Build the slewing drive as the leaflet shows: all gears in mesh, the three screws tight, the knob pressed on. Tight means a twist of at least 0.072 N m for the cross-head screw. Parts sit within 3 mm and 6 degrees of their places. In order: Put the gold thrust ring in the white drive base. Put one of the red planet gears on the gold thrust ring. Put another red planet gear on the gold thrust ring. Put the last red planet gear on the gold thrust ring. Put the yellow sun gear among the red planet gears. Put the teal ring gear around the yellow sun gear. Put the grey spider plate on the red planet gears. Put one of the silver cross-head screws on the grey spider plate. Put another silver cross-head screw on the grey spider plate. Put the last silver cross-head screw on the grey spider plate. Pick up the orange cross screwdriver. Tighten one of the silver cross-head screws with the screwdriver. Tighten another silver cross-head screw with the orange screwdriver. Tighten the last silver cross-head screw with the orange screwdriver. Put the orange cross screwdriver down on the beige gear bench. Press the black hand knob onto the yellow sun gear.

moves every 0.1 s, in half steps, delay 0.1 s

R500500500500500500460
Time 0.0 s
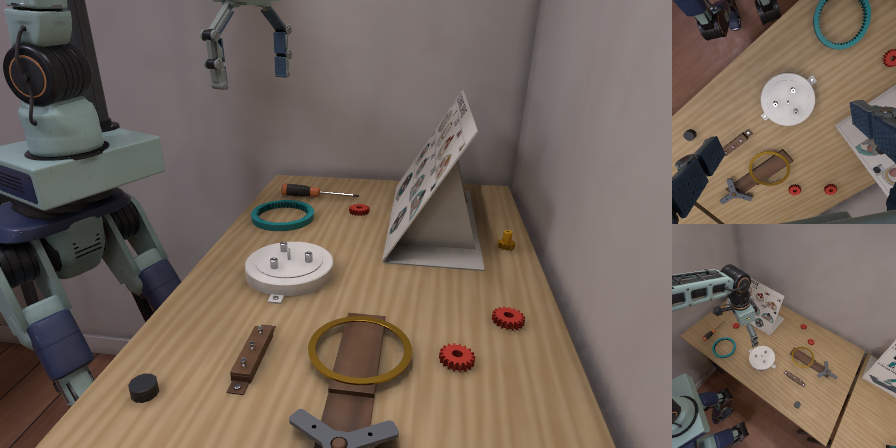C525 R466536456500600500555500583138e384445478

R522508515499496496460
R554518539497488488460
R573526557495482484460
R577528562495482484460
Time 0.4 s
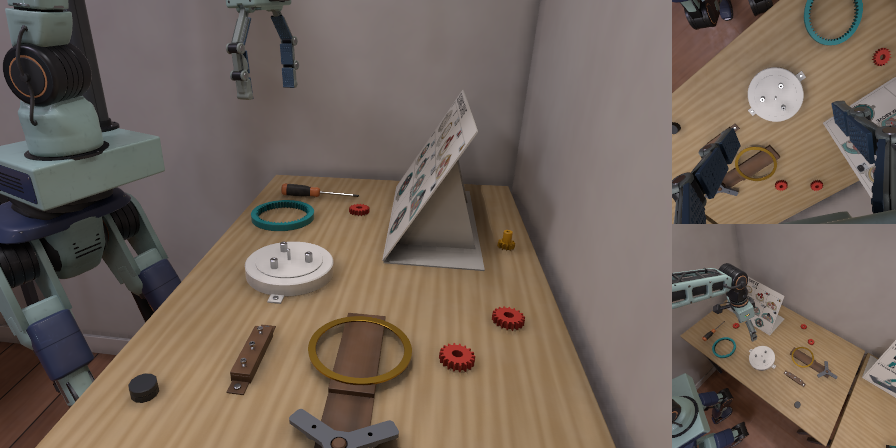C525 R474539461506600498550499587102e386445478

R578528561495482482460
R581526562495482482460
R579524563495482482470
R581524562495482482500
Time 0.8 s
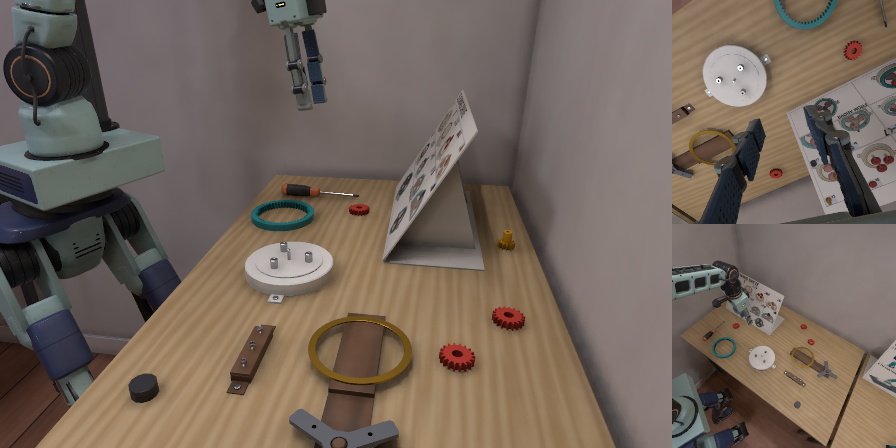C525 R491545474518598496538497593043e394447479

R580524560495482482500
R580526560497482481500
R577524559497482481500
R578524561495482482500
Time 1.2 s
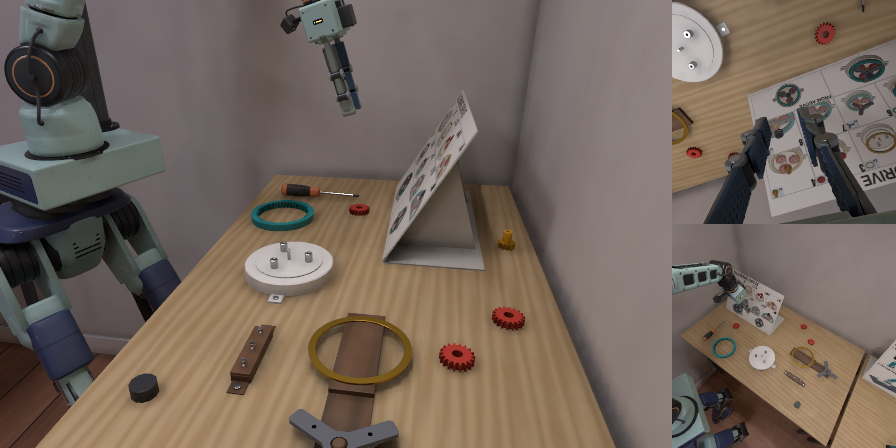C525 R509551487531595496524497597035e405451482

R579526563495482482500
R581528562494482480500
R579526558494482480500
R580524560497480481500
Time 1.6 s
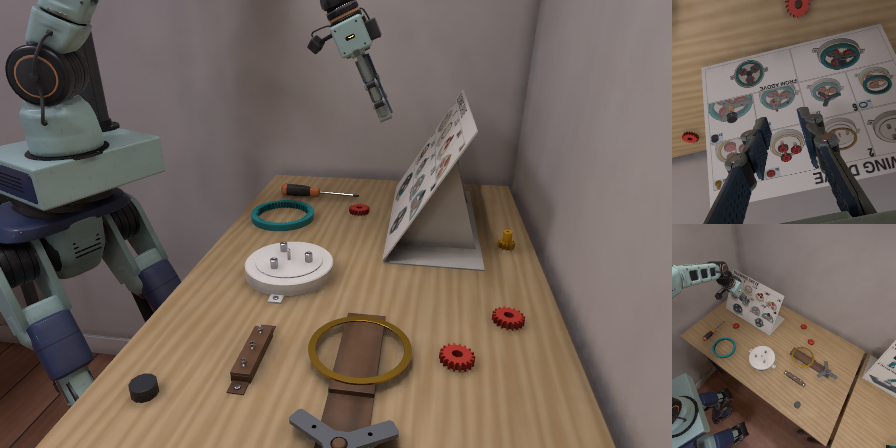C525 R526556500543590497511499599035e416457486

R560516544498486487500
R529506519
R507500503499498496500
hold
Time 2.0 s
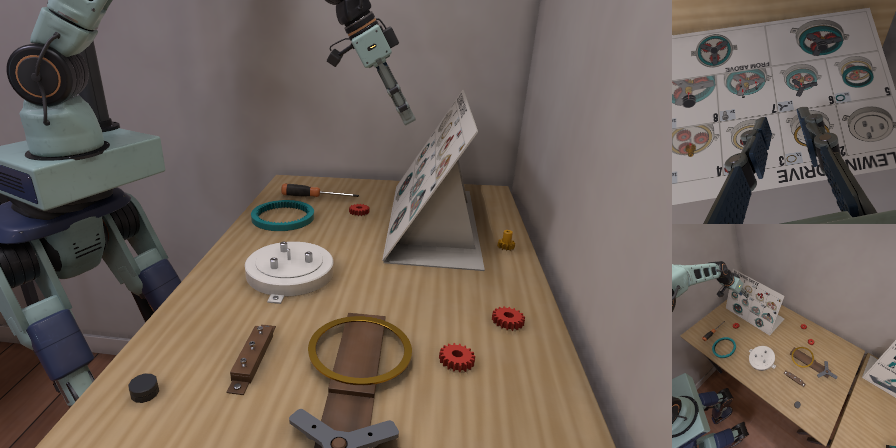C525 R537559508550587499503500600035e424463490

R499500498
hold
R486504485501502504500
R463510465500504512500
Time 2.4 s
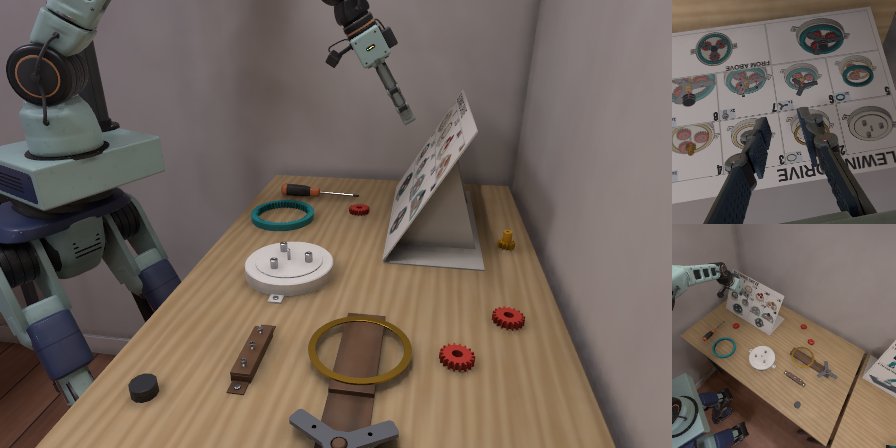C525 R536559508550587499502500600035e423462490

R447514451500504514500
R441516450501504516500
R442518452501504516500
R442518452502504518500
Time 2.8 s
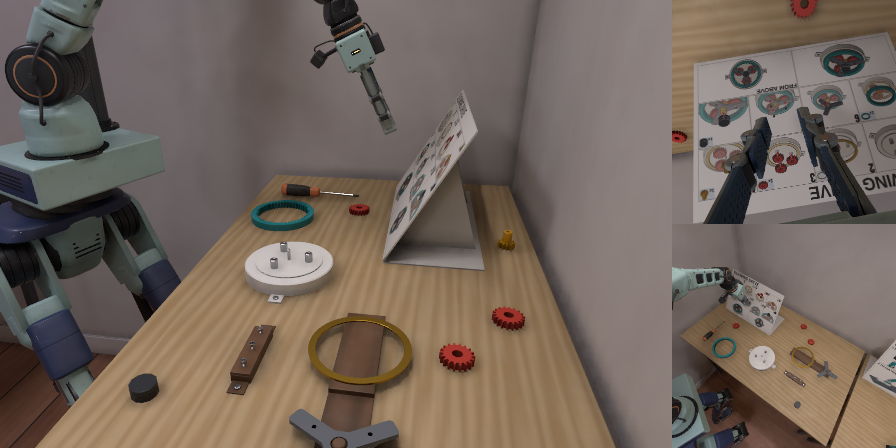C525 R524563497541591498506500600035e419459485

R442516452500506519500
R441518450499506517500
R444522443501504516500
R445528433501504516500
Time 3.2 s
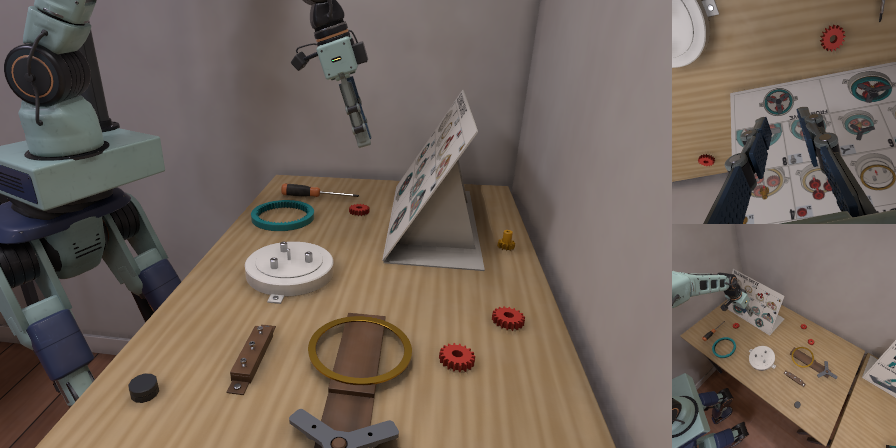C525 R511567487529596497509500600035e415457481

R447532427501504516500
R451532429503504515500
R453530428503506515500
R452530426501506516500
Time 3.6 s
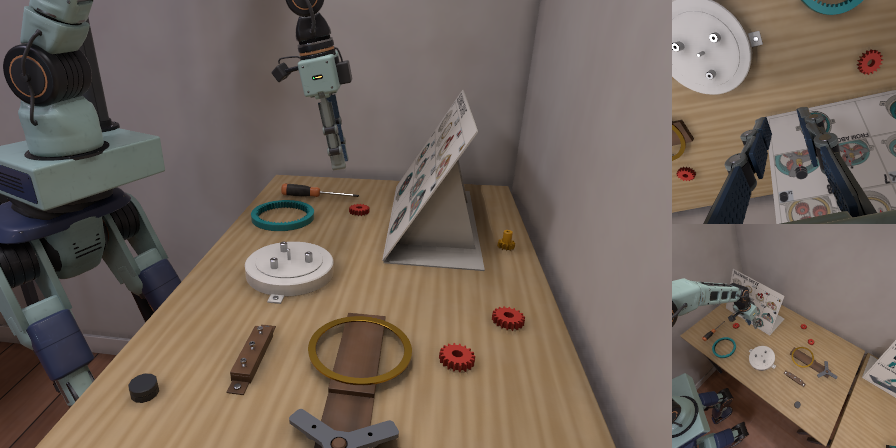C525 R500573471518598499512499599035e414456475

R449532426501504516500
R449532426501504516500
R449532426501504516500
R450532427500504514500
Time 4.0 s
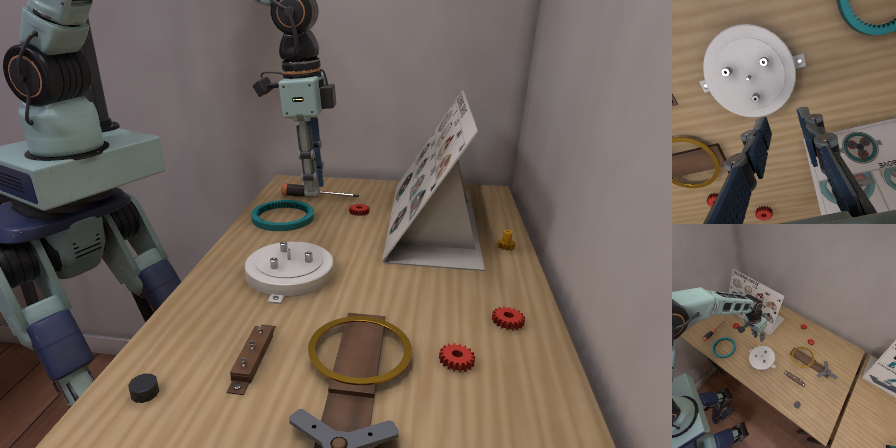C525 R488580455507600499516500599035e414457468

R463522448499504510500
R485510477501502504500
R498502497
hold
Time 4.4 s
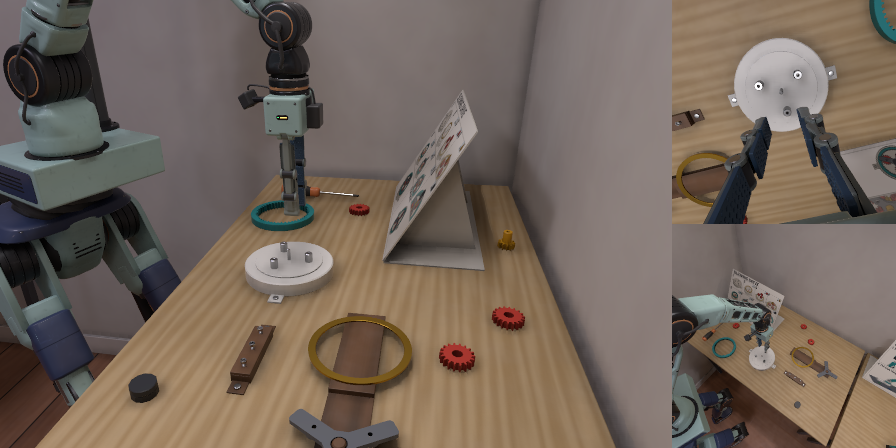C525 R482584446501600500518500598035e415459463

hold
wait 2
R497500499 B501500501
R497500499500502500500 B502499503
R496500498 B503498505
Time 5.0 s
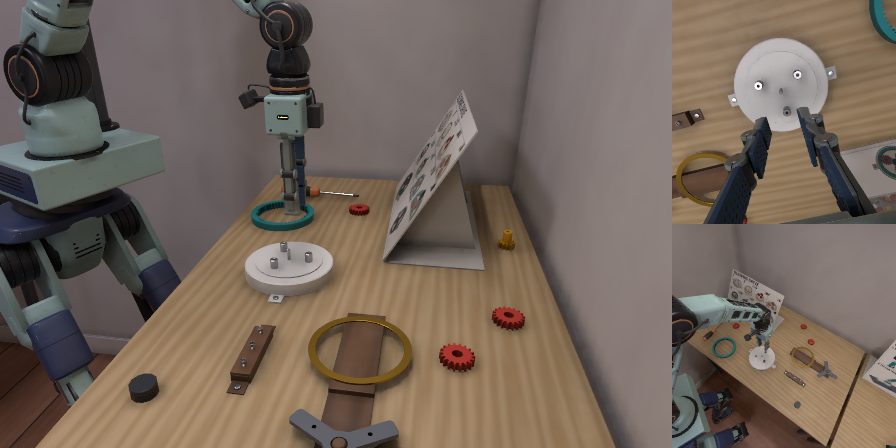C525 R482584446501600500518500598035e415459463

R493500497500502500500 B504497506
R490500499500504500500 B505496507
R490500499500504500500 B506496509
R489500497500504500500 B507495511
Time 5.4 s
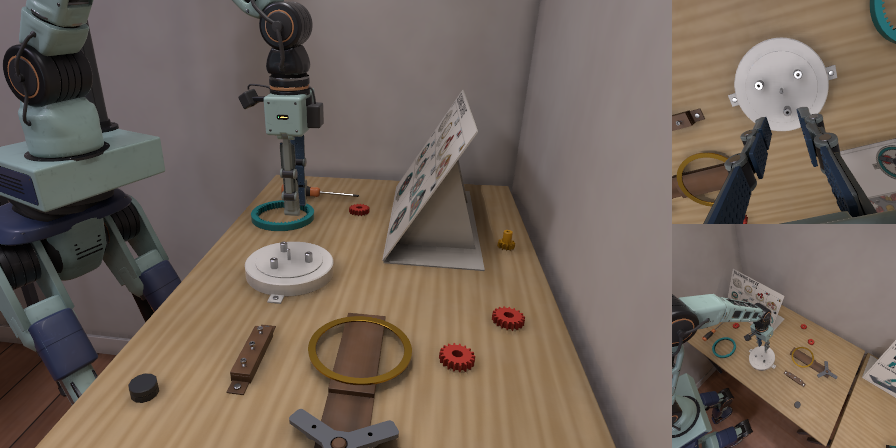C525 R482584446501600500518500598035e416458462

R486500497500506500500 B508494513
R484500496500506500500 B509494515
R482500497500506500500 B510494516
R483500498500506500500 B510493516
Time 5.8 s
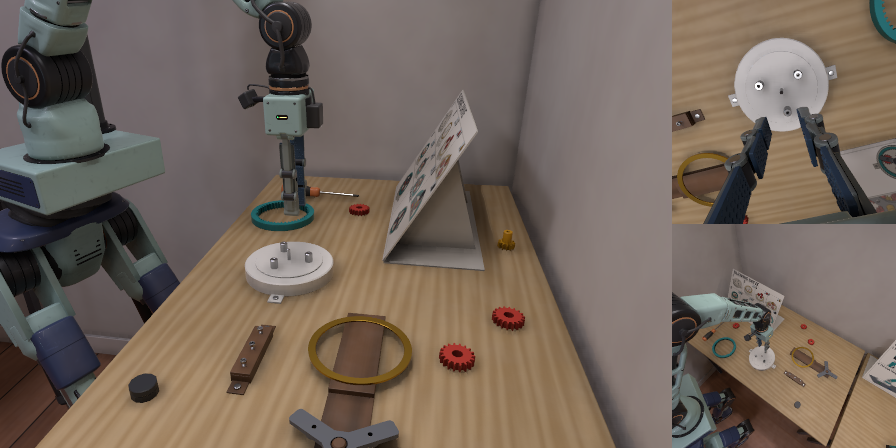C525 R482584446501600500518500598035e416457461

R481500495500508500500 B511492517
R480500493500508500500 B512492518
R479500495501508502500 B512491519
R479500497501508502500 B513491521
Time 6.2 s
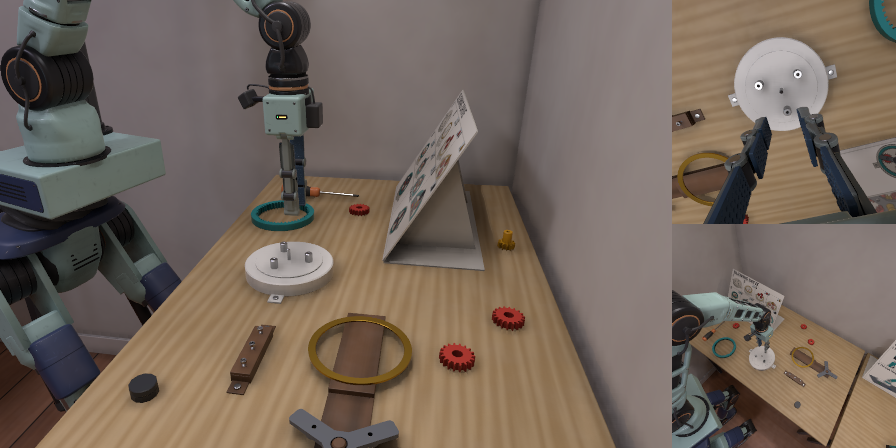C525 R482584446501600500519500598035e417455459

R476500496500508500500 B513491521
R478500495500508500500 B514491521
R478500495500508500500 B514491521
R476500495500508500500 B514491522
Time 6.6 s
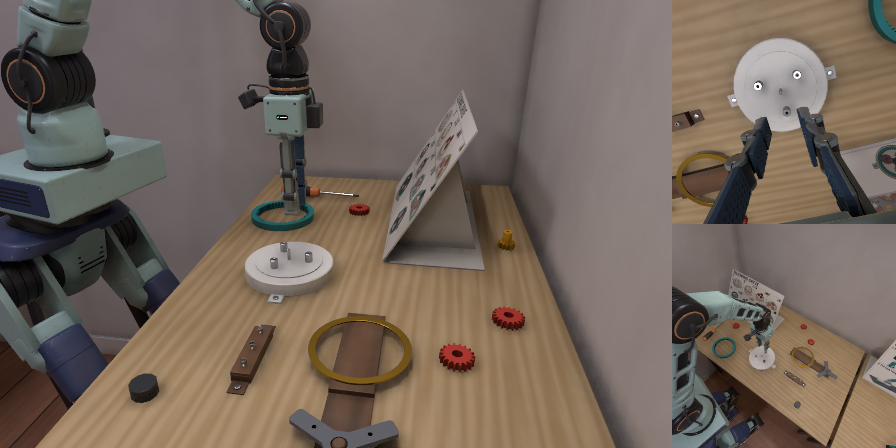C525 R482584446501600500518500598035e418454456

R474500495498508501500 B513491522
R476500494498510501500 B513490521
R479500495501510502500 B513491521
R479500495501508502500 B513491520
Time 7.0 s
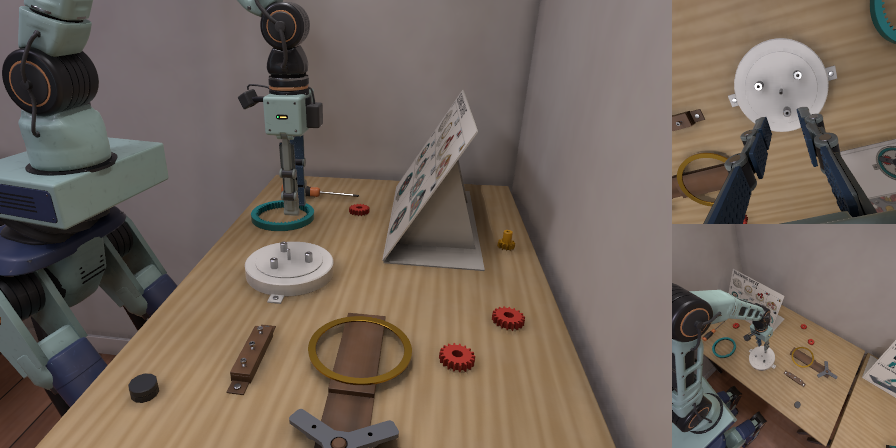C525 R482584446501600499518501598035e419452454

R478500497500508500500 B513491520
R480500496500508500500 B513492519
R480500496500506500500 B512492519
R482500497500506500500 B511492517
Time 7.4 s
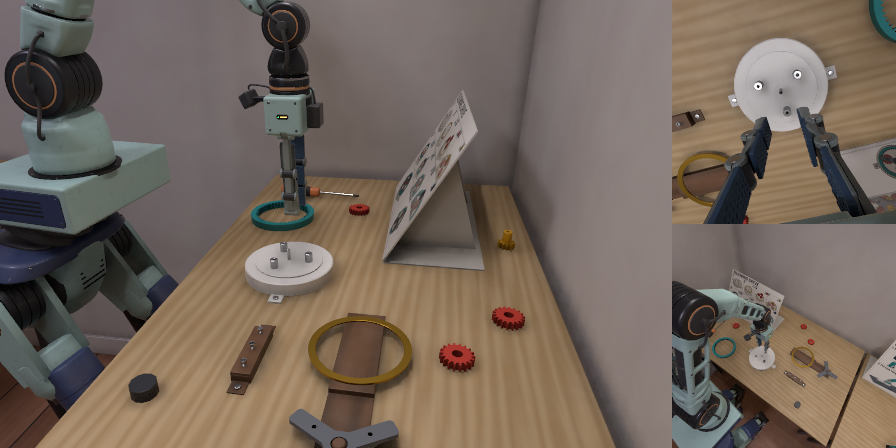C525 R482584446501600500519500598035e421451451

R480500495500506500500 B510493516
R484500496500506500500 B509494515
R485500497500506502500 B509494514
R487500497500504502500 B508494512
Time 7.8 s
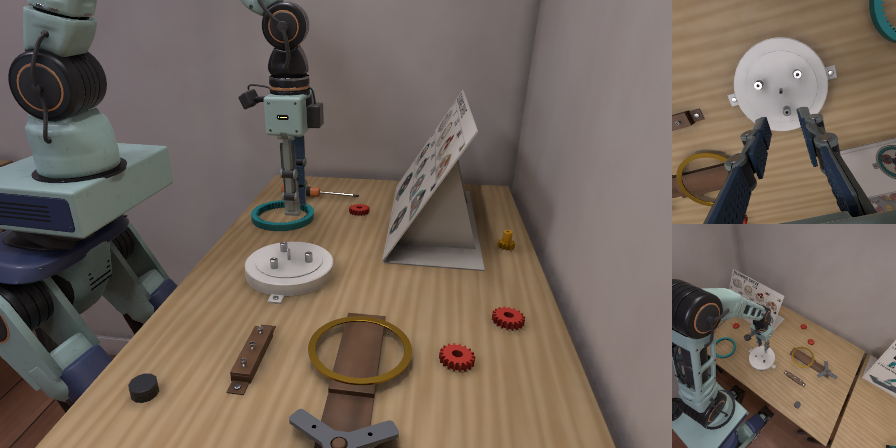C525 R482584446501600500518500598035e422449449

R489500496500504500500 B507495511
R489500498500504500500 B506496509
R492500500500504500500 B505497507
R496500499 B503498506
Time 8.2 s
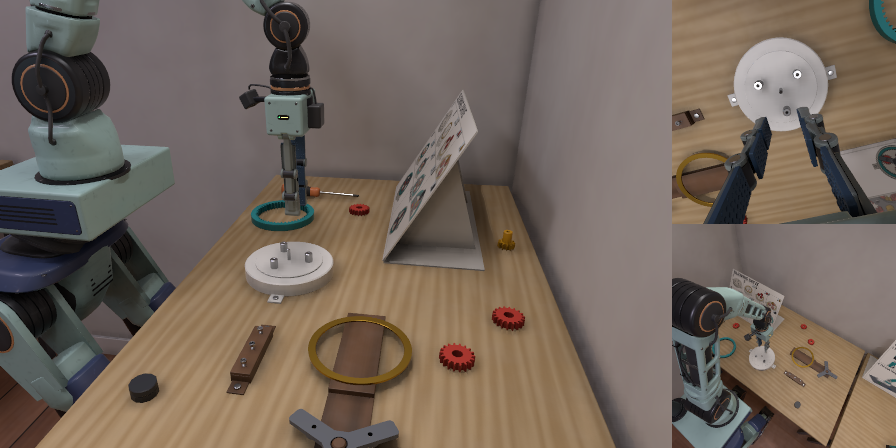C525 R482584446500600500518500598035e423449447

R496500499 B502498504
B501499502
R500500500
hold
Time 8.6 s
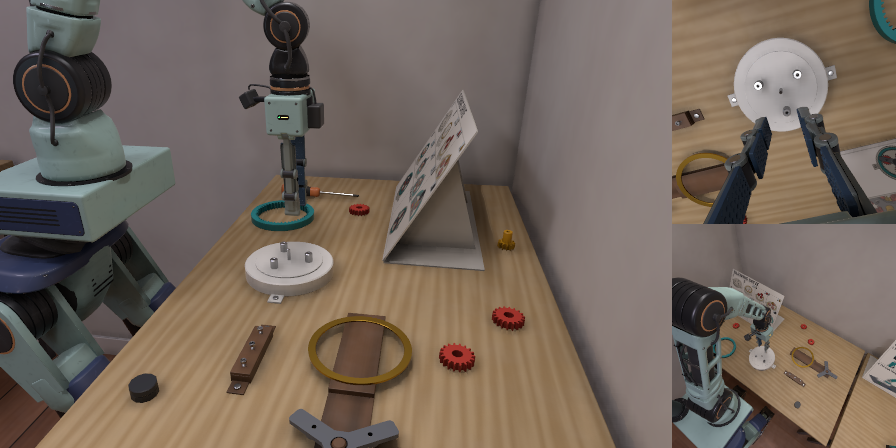C525 R482584446500600500518500598035e423449447

hold
hold
R504506479500486500500
R511512457500472500500
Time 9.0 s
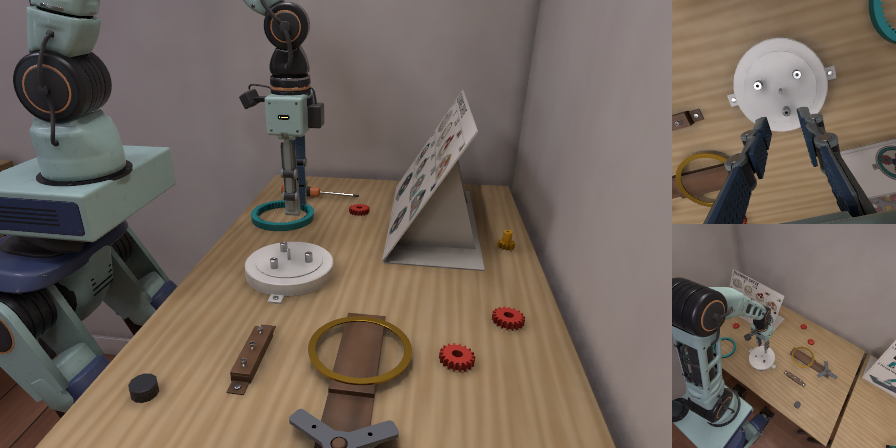C525 R482584446500600500518500598035e423449447

R513514451500466500500
R512514453500466500500
R512514453500466500500
R513514451500466500500
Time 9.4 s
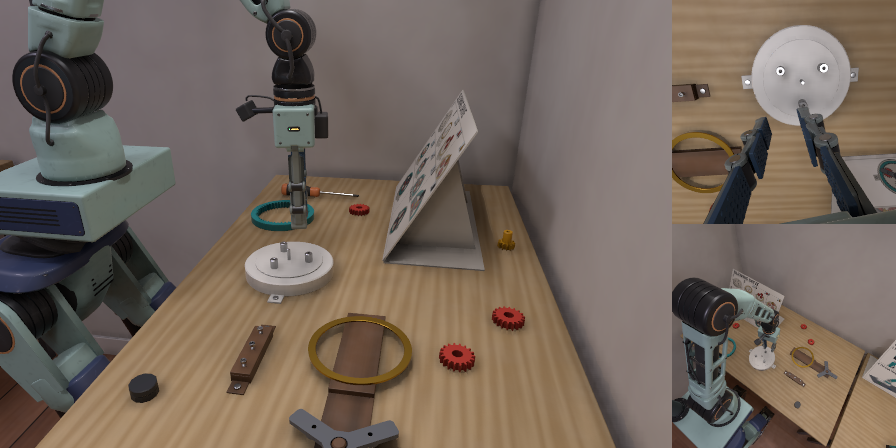C525 R485587437500600500494500600035e427450442

R514516453500466500500
R512516453498466498500
R511512451498466498500
R511512451500466500500
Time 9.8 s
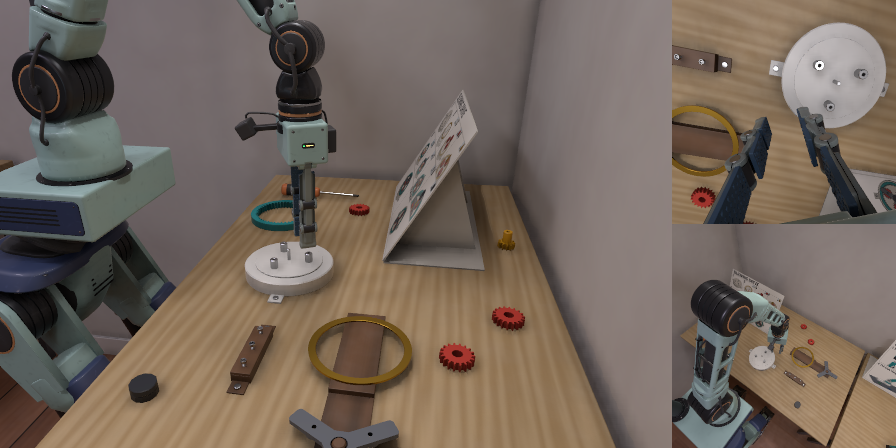C525 R488590426500600500469500595035e432453437

R513514451500466500500
R513514451500466498500
R514512453500466498500
R512512453500466500500
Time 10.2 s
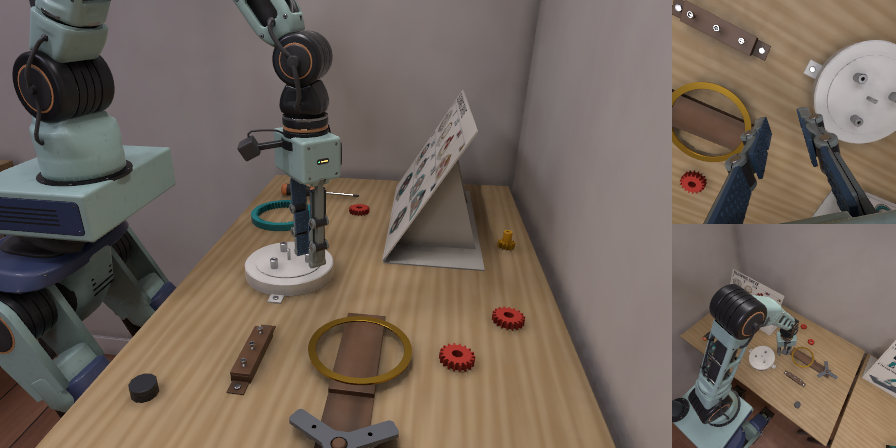C525 R491593416500600501445500584035e435455430

R512514453498468500500
R512514453498468500500
R513514451500466498500
R512514453500468498500
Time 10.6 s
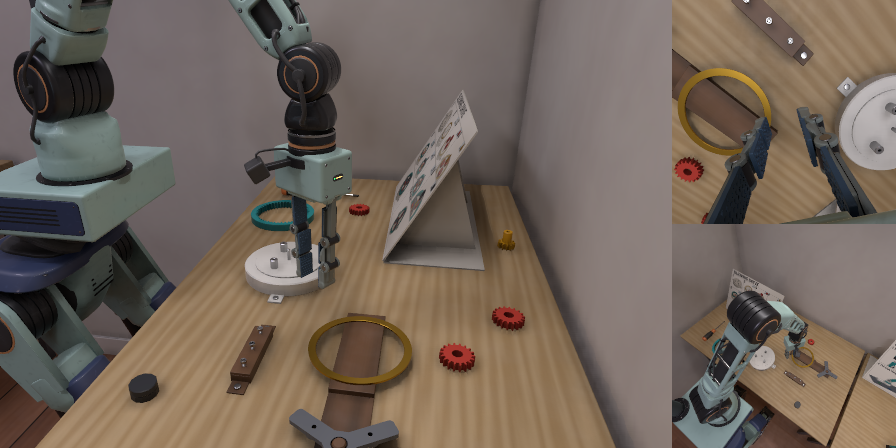C525 R494596405500600500426500567035e438459423

R507508472500482500500
R503502491500494500500
hold
R500500500
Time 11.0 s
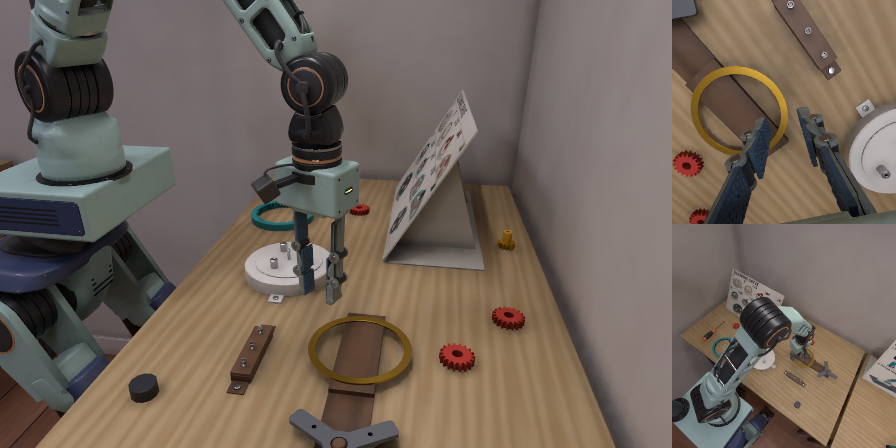C525 R495598399500600501416499555035e439462417

R500504500500500500489
R502526500
R502550498
R502560498
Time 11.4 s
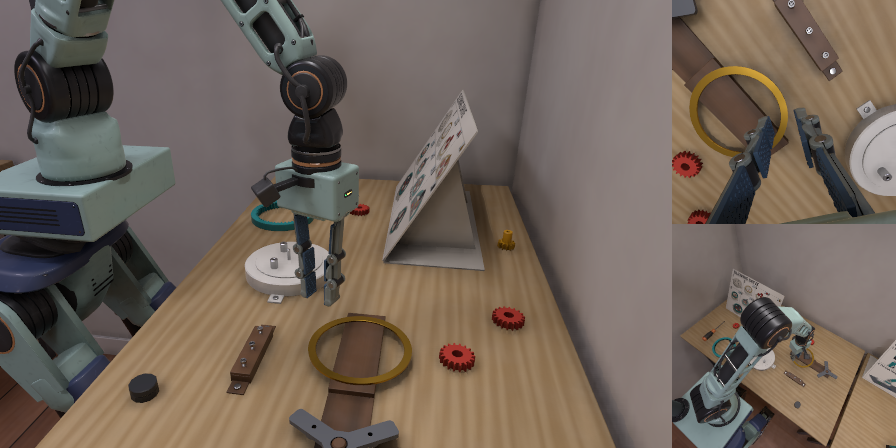C525 R495600399500600501416500555023e440463417

R502556498
R500540498
R500524498
R498516500
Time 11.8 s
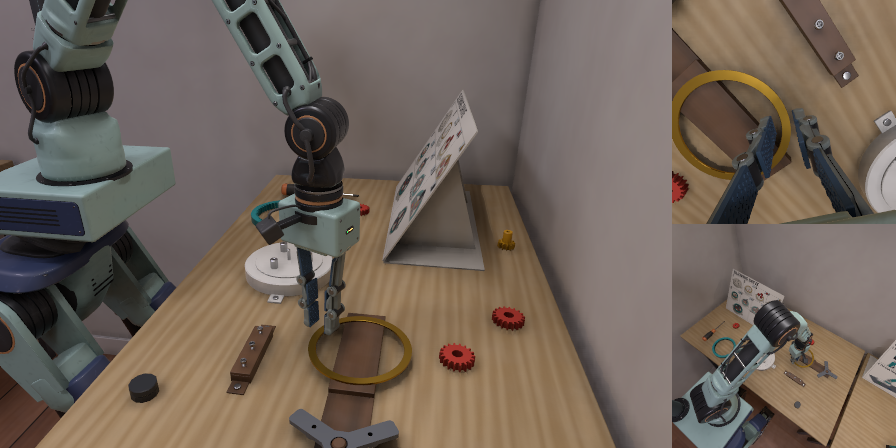C525 R496612398500600501416499555024e447469413

R500514500
hold
R500502500
hold
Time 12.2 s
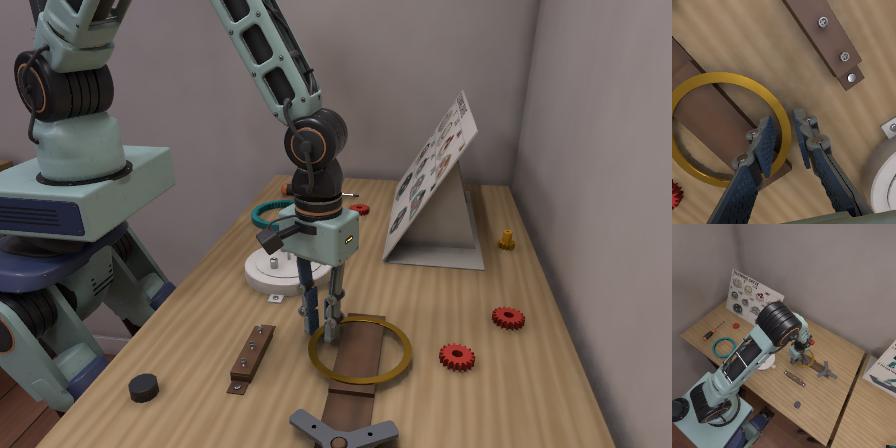C525 R496615398500600501416500555024e448471413

hold
R500500500500500500476
hold
hold
hold
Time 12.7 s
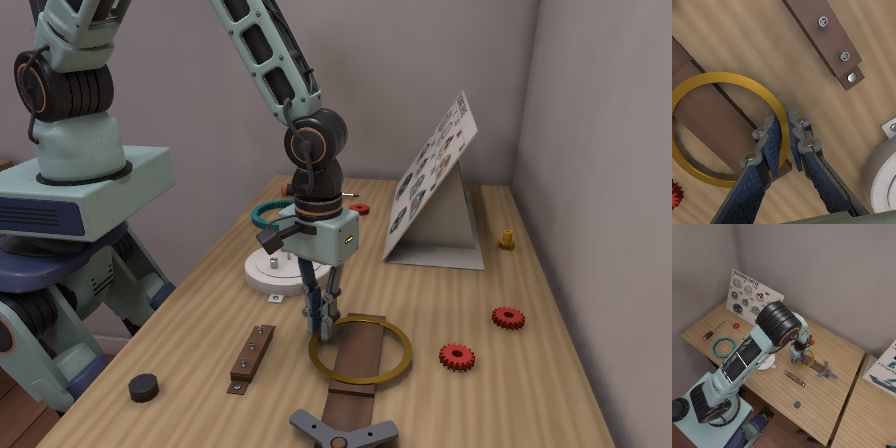C525 R496615398500600501416500555012e448471413

hold
hold
hold
hold
R500490500
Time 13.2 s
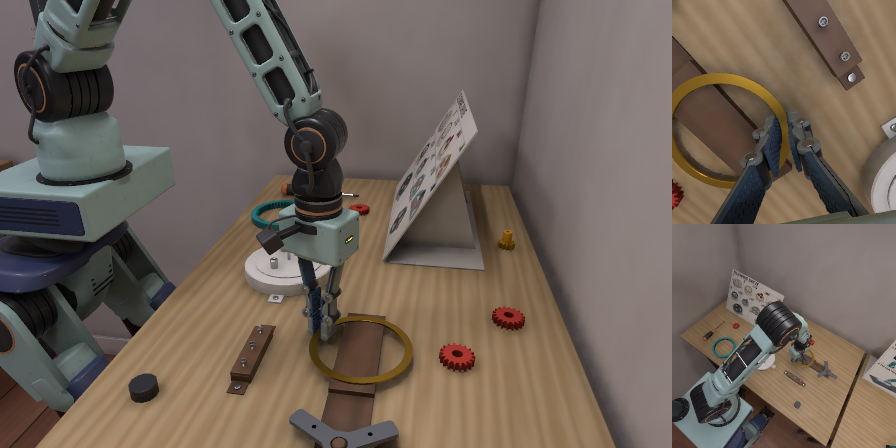C525 R496615398500600501416500555011e448471413

R500480500
R500476500
R498474502498502498500
R497468517500510500500
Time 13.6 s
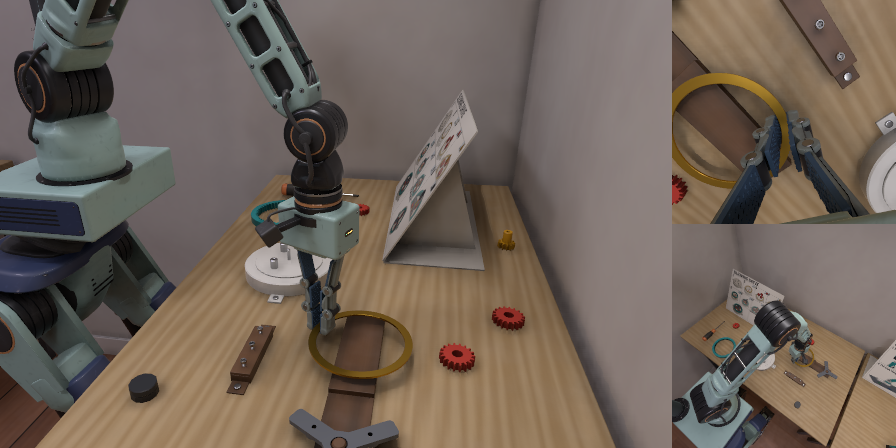C525 R495612398500600501416500555011e447469413

R496462531500518500500
R495462540500522500500
R495464542500524500500
R493478542500528500500
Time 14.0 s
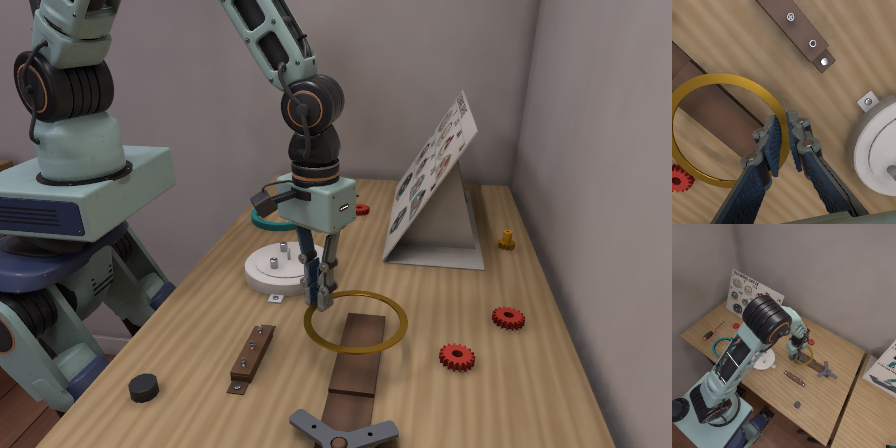C525 R495604404501600500423500564011e443463420

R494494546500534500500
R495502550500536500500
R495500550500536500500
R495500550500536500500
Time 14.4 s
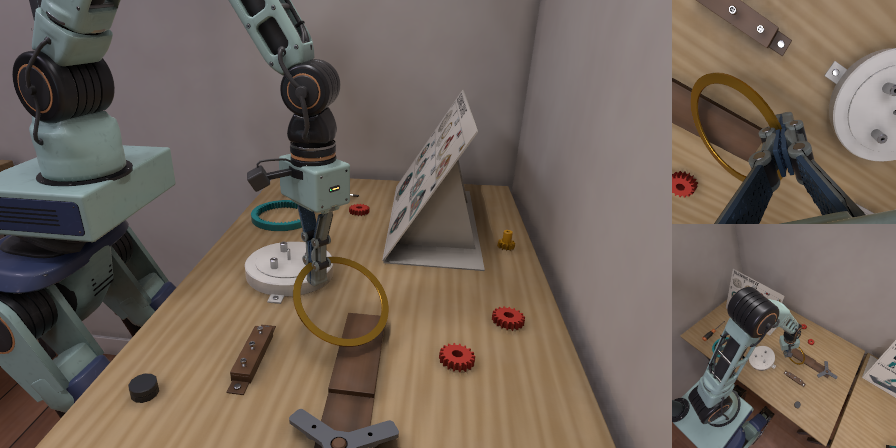C525 R493602414501600500441500581000e442460427

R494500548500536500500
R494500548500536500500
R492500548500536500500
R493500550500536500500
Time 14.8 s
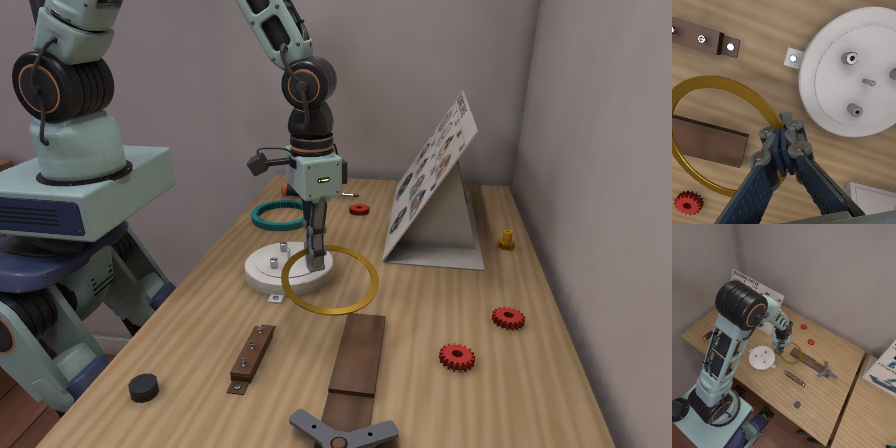C525 R492602424501600500466500594000e442459435

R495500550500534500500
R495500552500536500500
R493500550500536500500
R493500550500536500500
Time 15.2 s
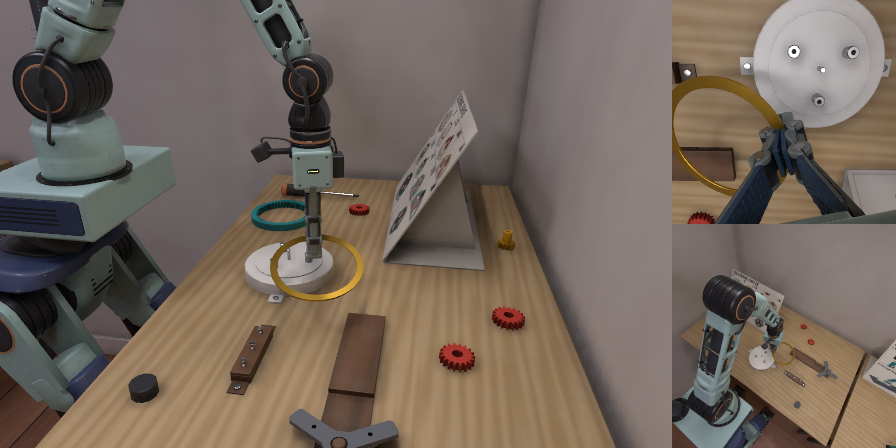C525 R490602436500600500493500600000e442458443

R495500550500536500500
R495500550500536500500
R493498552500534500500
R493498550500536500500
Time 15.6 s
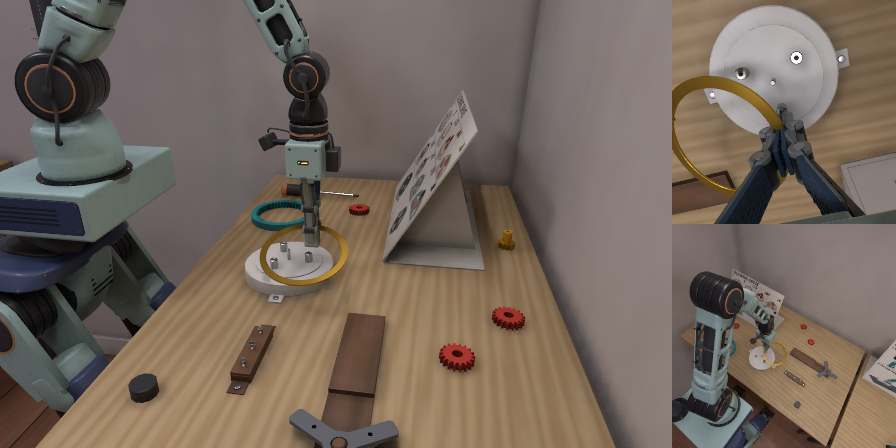C525 R489602447500600500521500598000e441457451

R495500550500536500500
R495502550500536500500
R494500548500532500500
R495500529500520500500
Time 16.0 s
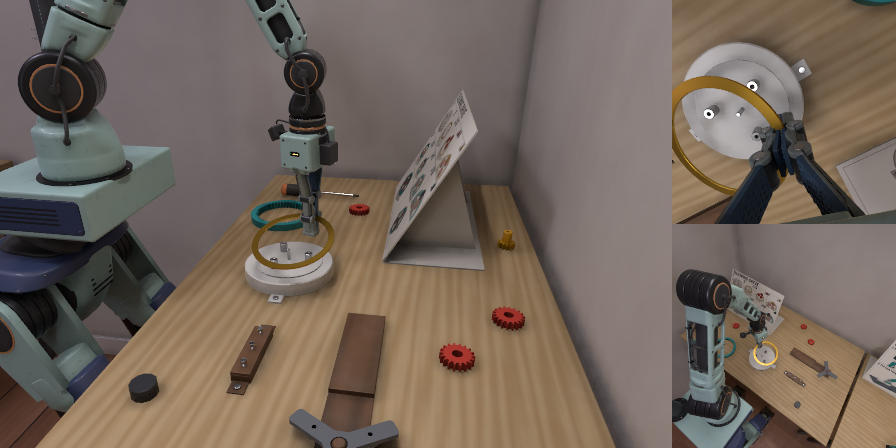C525 R487602458500600500547500588000e440457459

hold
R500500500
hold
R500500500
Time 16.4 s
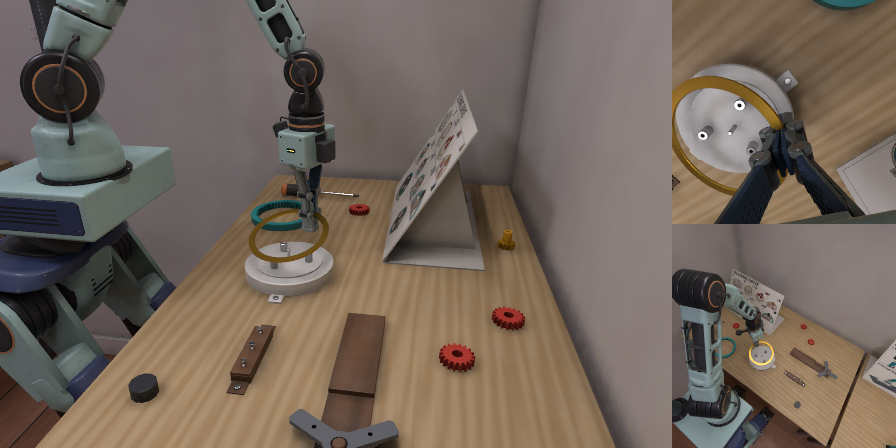C525 R487602462500600500555500584000e440458461

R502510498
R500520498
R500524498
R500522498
